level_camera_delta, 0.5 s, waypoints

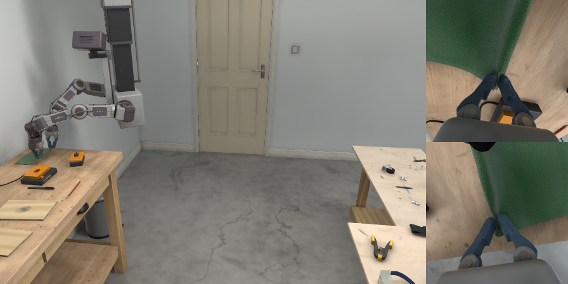R -985 867 1951, -5 93 -36, -99 0 12, 3. L -1002 868 1810, -1 100 0, 99 1 -12, 4. Base. Camera 1080, 0 40 92, 100 1 0

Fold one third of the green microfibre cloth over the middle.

R572466511500500500497 L572467511500500500499 B500500500
